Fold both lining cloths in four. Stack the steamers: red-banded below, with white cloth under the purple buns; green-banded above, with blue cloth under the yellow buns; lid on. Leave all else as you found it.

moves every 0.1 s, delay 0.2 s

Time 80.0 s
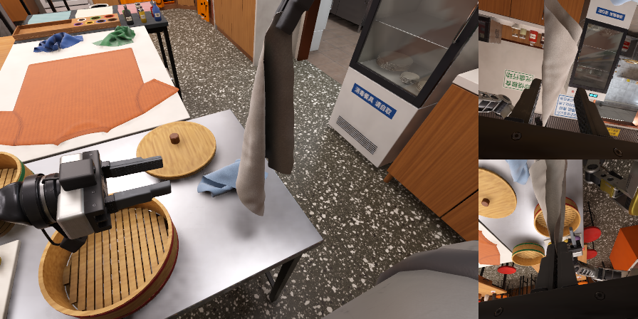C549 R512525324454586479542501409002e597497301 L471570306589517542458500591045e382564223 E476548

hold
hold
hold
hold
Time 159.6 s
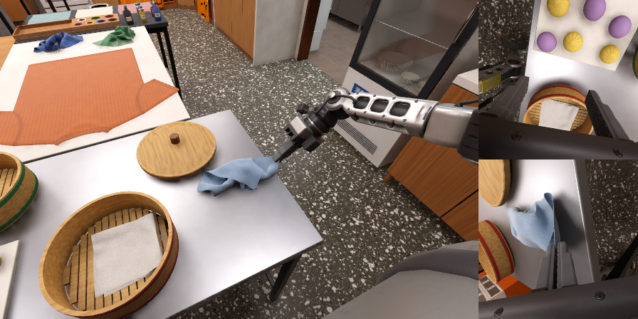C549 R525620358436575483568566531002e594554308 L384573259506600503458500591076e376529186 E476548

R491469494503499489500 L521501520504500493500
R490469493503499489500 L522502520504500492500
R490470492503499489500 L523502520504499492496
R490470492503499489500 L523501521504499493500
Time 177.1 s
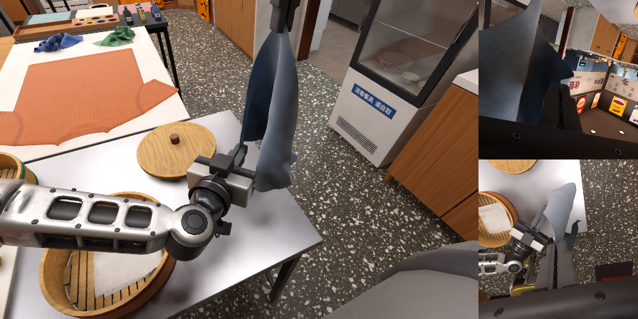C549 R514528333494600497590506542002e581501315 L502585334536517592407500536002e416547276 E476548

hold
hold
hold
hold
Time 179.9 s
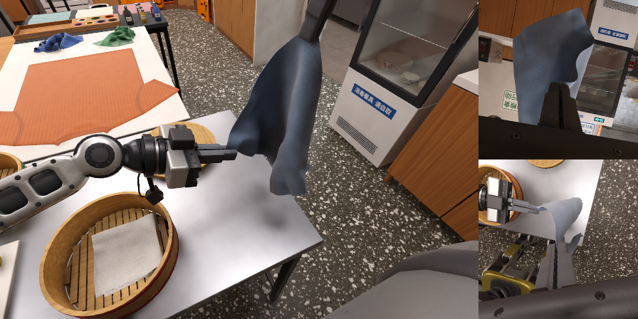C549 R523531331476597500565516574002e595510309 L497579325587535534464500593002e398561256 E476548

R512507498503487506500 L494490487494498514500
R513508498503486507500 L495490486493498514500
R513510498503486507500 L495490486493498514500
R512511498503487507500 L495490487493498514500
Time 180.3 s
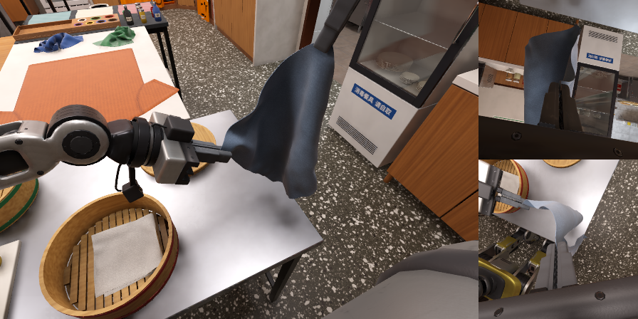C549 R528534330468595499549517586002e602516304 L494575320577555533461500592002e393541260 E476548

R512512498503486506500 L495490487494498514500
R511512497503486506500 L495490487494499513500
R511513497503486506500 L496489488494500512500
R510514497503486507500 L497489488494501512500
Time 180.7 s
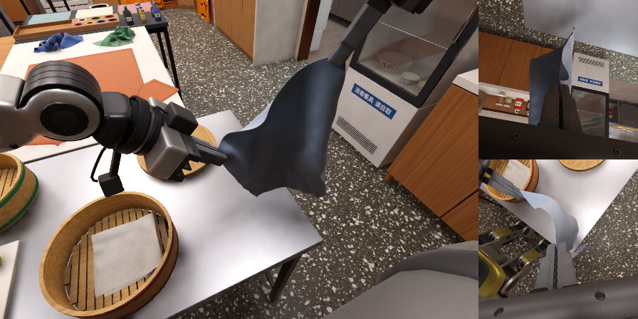C549 R534539329459591496528517595002e609522297 L492571314562573529458500591002e394527263 E476548

R510515497502486507500 L497490488494501513500
R509515497503486506500 L498491488494500513500e515475507
R508515497503486506500 L499491489494500513500e517474507
R508515496503486507500 L499491489494500513500
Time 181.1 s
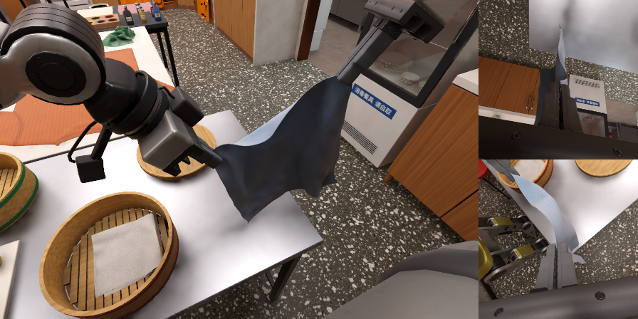C549 R538545327451587490506515599002e614526290 L490566308547585522458500591002e398517265 E476548

R508516496503486507500 L499492489494500513500
R507515495503486507500 L500493489494500512500
R506515495503486506500 L501493490494500512500
R506514495503487506500 L501493491494500511500
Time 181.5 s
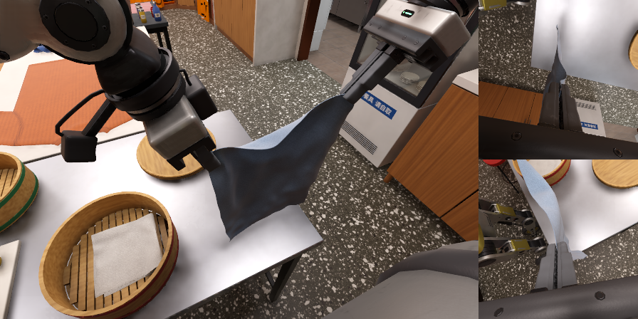C549 R541551326446582483484509598002e617529285 L490563303530595514458500591002e406507268 E476548

R505514495503488506500 L501494492495500510500
R504512496503489505500 L501496492496500509500
R503509497502491504500 L501497493497500507500
R502505498501494503500 L500498496498500505500
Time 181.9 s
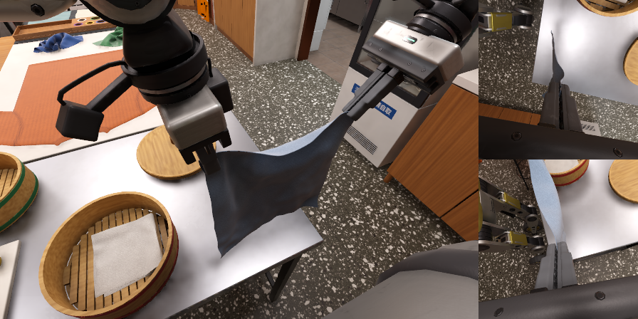C549 R544558323442578476465502594002e618530281 L490560299514599506458500591002e414501271 E476548

R501502499
L500500500
hold
hold
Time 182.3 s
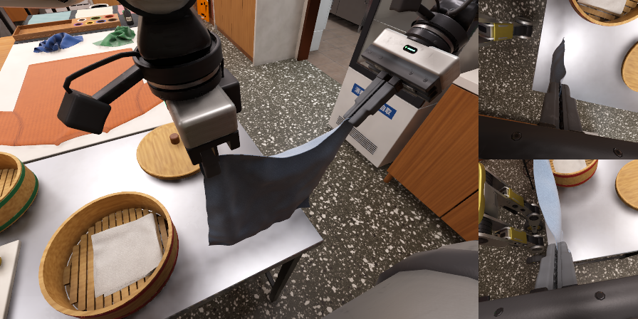C549 R544559323441576473458500591002e619530280 L490559298508600504458500591002e418499272 E476548

hold
hold
hold
hold
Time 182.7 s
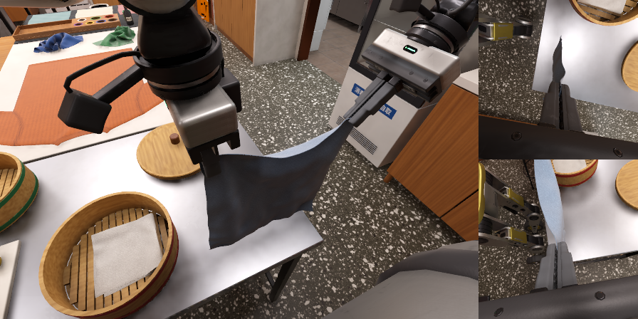C549 R544559323441576473458500591002e619530280 L490559298508600504458500591002e418499272 E476548

hold
hold
hold
hold
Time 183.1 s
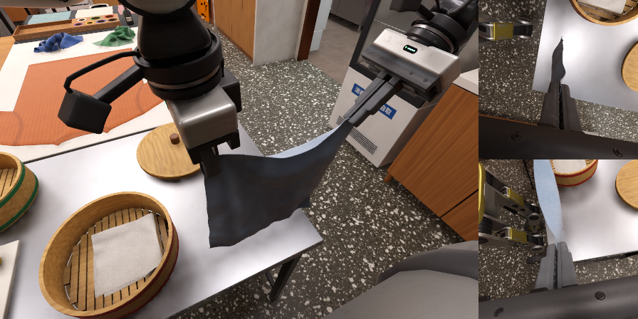C549 R544559323441576473458500591002e619530280 L490559298508600504458500591002e418499272 E476548

hold
hold
hold
hold
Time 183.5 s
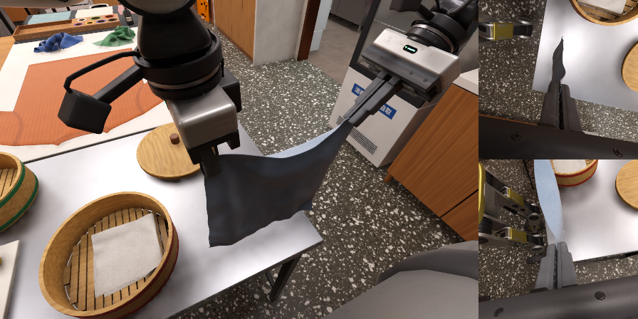C549 R544559323441576473458500591002e619530280 L490559298508600504458500591002e418499272 E476548

hold
hold
hold
hold
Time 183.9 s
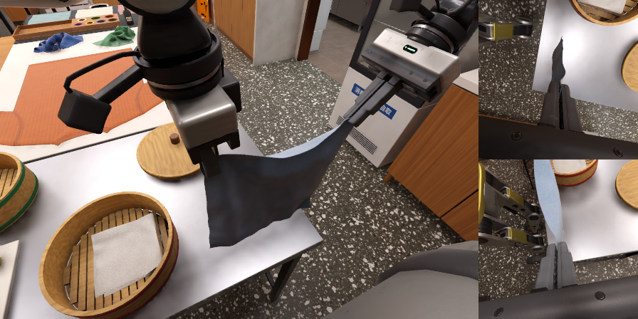C549 R544559323441576473458500591002e619530280 L490559298508600504458500591002e418499272 E476548

R504503497 L503503497
R508506494e502506490 L507506494
R512508492 L510509491e507498502
R513509492 L510511490
R513511492 L510512491
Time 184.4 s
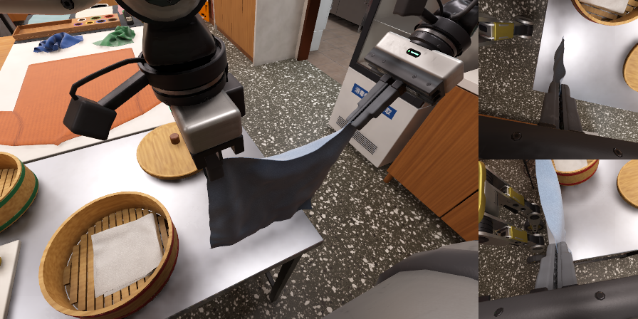C549 R546560321441576473458500591002e619531278 L492560297508600504458500591002e419499272 E476548

R512513493 L509513492
R510513496 L508513494
R507512498 L505513497
R504511500 L503512500
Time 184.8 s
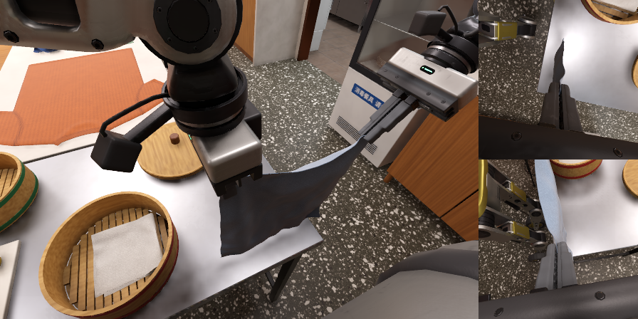C549 R552565318441576473458500591002e621532272 L496565293508600504458500591002e422499274 E476548

R501512502 L501512502
R499512505 L498511505
R497511508 L496510507
R495509509 L495509509
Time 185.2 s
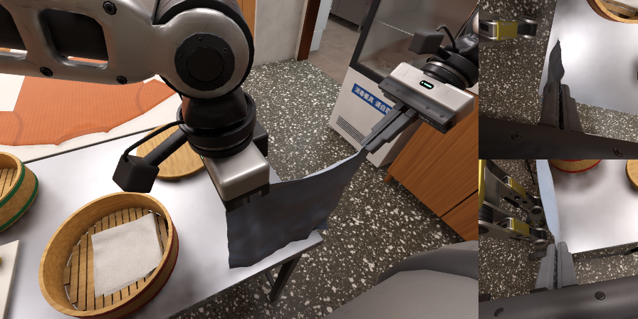C549 R553570318441576473458500591002e622532270 L498571293508600504458500591002e424502275 E476548

R495508510 L495508510
R495507511 L495508511
R494507512 L495508512
R494508512 L494508513
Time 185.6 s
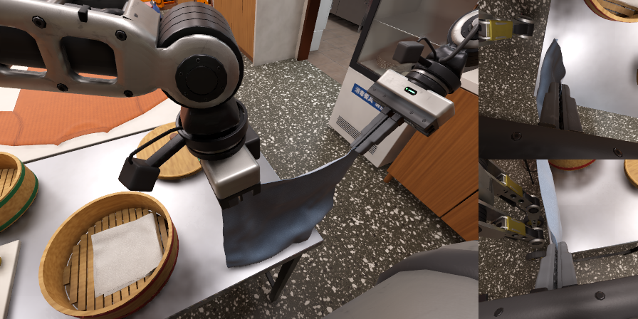C549 R552575322441576473458500591002e621532274 L496575296508600504458500591002e423505276 E476548

R494509513 L494509512e499504501
R494511513 L494511512e499505501
R494513513 L494512513e499507502
R494514513 L493514514
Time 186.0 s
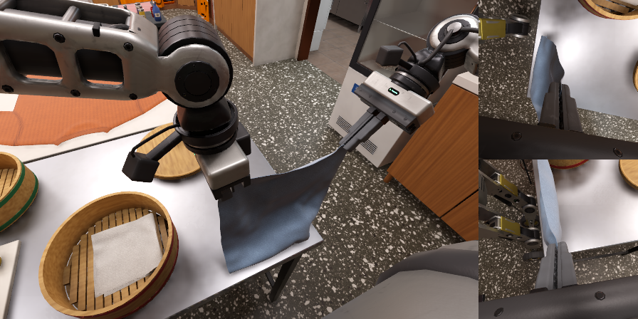C549 R549578327441576473458500591002e619531280 L493579301508600504458500591002e422508277 E476548

R494514514 L493515514
R494515514 L494515514
R493515514 L494514513
R493514513 L493514513
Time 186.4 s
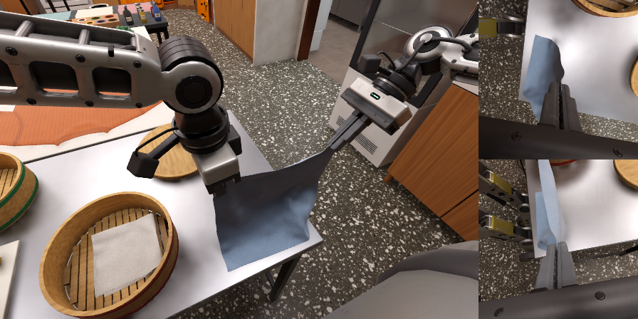C549 R547584333441576473458500591002e616530287 L491585307508600504458500591002e422512278 E476548

R494513513 L494514513
R494514513 L494514513
R494514513 L494514513
R494514512 L494514513
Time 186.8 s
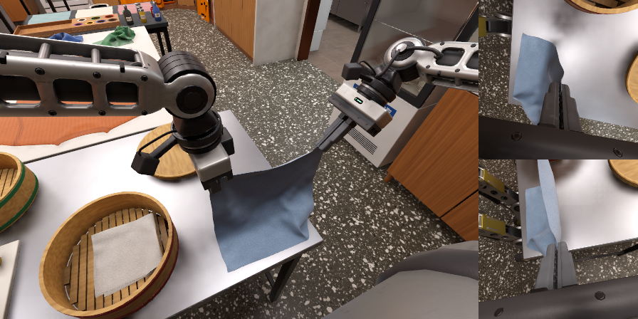C549 R544590339441576473458500591002e612531294 L488591313508600504458500591002e422516279 E476548

R494514513e490500515 L494514513
R494515513e488499516 L494514513
R494514513 L494514512
R495513512 L494513512e504506502
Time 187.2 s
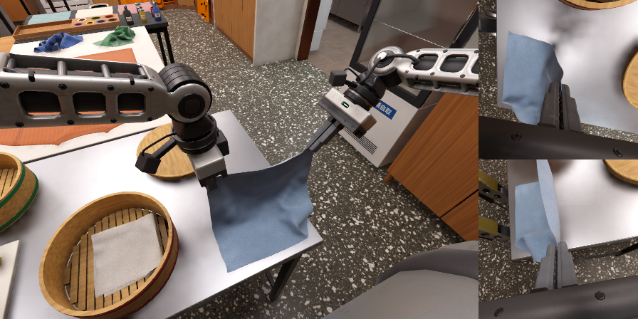C549 R541597344441576473458500591002e608531300 L485597319508600504458500591002e423521280 E476548

R495512510 L495512511
R496510508 L496510508
R497507506 L497507506
R499504503 L499503503
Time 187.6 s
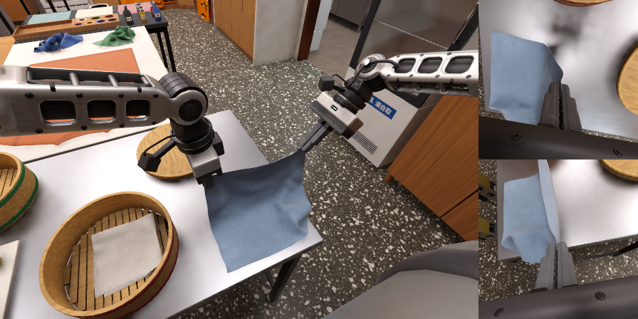C549 R539603349441576473458500591002e603532306 L483603324508600504458500591002e424525281 E476548

L500501501
hold
L500500500
hold
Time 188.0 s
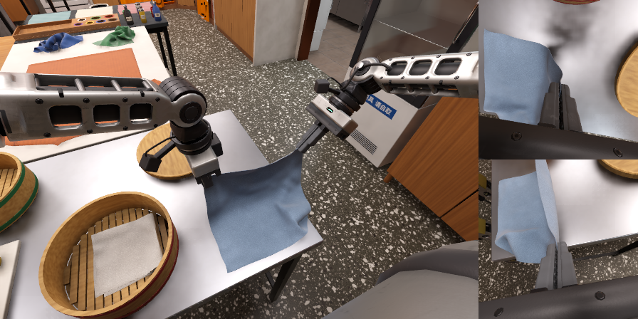C549 R538605351441576473458500591002e601533308 L482605326508600504458500591002e424526281 E476548

hold
R502495497 L501495496
R503490493 L503490493
R505485489 L505485489
R507482487 L506482486
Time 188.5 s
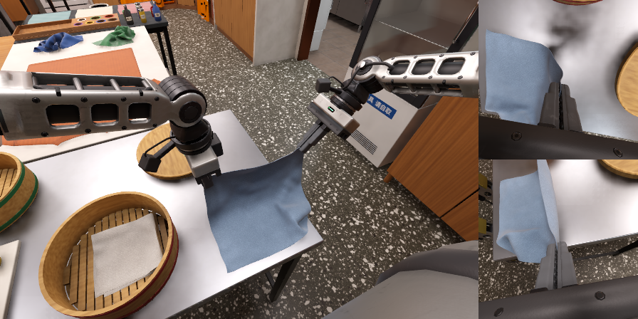C549 R539603350441576473458500591002e602532307 L483604325508600504458500591002e424526281 E476548

R507479485 L507479484
R507478482 L507478483
R506478482 L506479482
R506479483 L505479482e497484496
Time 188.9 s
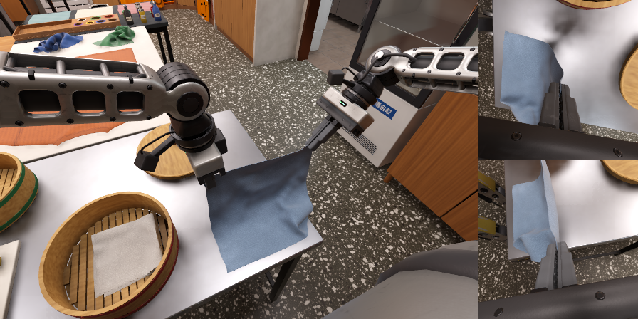C549 R541595344441577474458499591002e607531300 L485595318508600504458500591002e422521280 E476548

R505479483 L505479483e498484496
R505480483 L505480483e497484495
R505481482 L504481483
R504481483 L504481483
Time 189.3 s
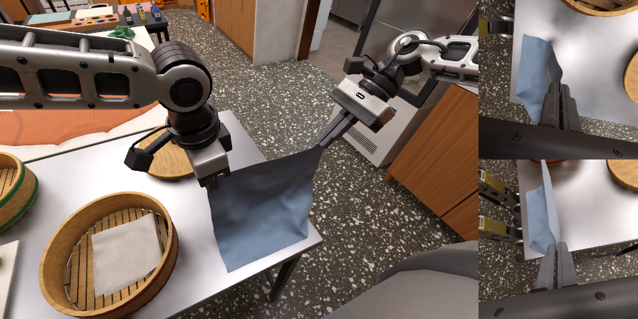C549 R544586336441577474458500591002e613530292 L487586311508600504458500591002e421514278 E476548

R503481483 L503481482
R503480483 L503481482
R502480482 L502481482
R501481481 L502481482
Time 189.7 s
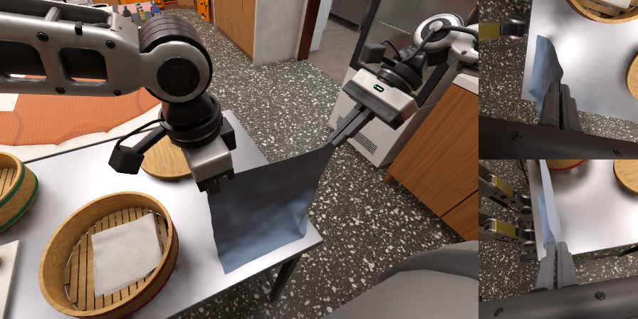C549 R546577329441577474458500591002e617531284 L489578303508600504458500591002e419508276 E476548

R501482482 L501481483
R501484483 L500484483e497487493
R500487483 L500487484e497488493
R499490485 L500490484e497493495
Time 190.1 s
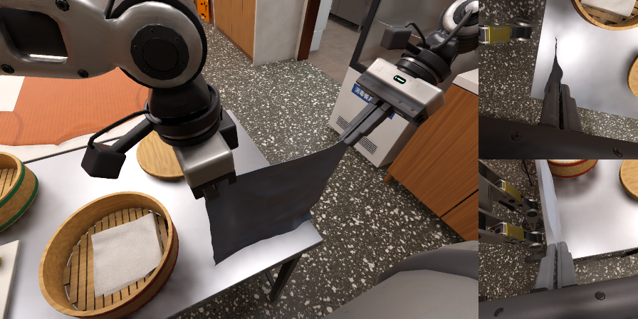C549 R546569321441577474458500591002e620532278 L489570295508600504458500591002e417503273 E476548

R499493487 L499493486e497495496
R499496489 L499496489e497495496
R499498491 L499498492
R499499494 L500499494
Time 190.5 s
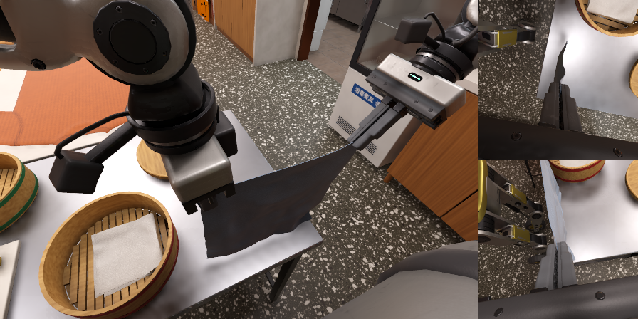C549 R546565315441577473458500591002e621533273 L489566289508600504458500591002e416499270 E476548

L500500497
R500500499
hold
hold
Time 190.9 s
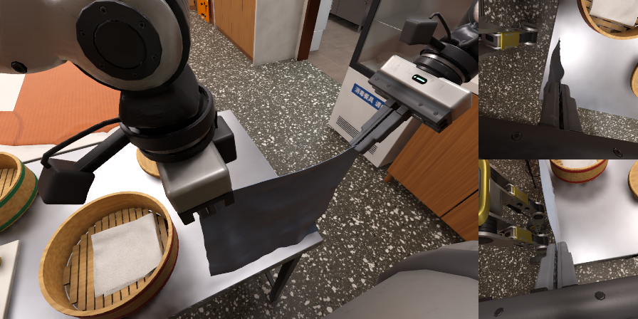C549 R545565313441576473458500591002e621533271 L489565287508600504458500591002e415498270 E476548

hold
hold
hold
hold
